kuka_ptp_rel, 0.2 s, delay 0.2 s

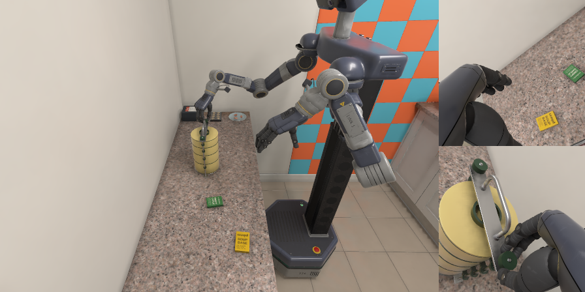R joints 21 54 -45 72 51 -76 -21, 603 -83 257, 0 0 -100, 67 74 0, 18, tips 15 29 124, 25 62 126, 6 63 125, -10 43 56, -22 42 51. L joints -85 -67 142 120 83 -109 9, 321 401 434, 0 0 -100, -100 0 0, 96, tips 15 12 123, 21 -106 124, 4 -106 125, -13 -107 122, -28 -104 102. Torso joints 710. Base. Camera 474 1012 872, 4 -81 -58, -100 -3 -3

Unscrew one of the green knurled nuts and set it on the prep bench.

R: PTP_REL {A1 -0.04, A2 -0.02, A3 -0.04, A4 0.14, A5 -0.07, A6 -0.05, A7 0.17}
R: GRIP(28.4)
R: SET_thumb({thumb_x 0.0, thumb_y -4.1, thumb_z 0.1})
R: SET_index({index_x 0.3, index_y 6.2, index_z -0.3})
R: SET_middle({middle_x 0.3, middle_y 4.2, middle_z 0.2})
R: SET_little({little_x -0.2, little_y -1.0, little_z 1.1})
L: PTP_REL {A1 0.00, A2 0.02, A3 -0.04, A4 -0.08, A5 -0.05, A6 0.03, A7 -0.08}
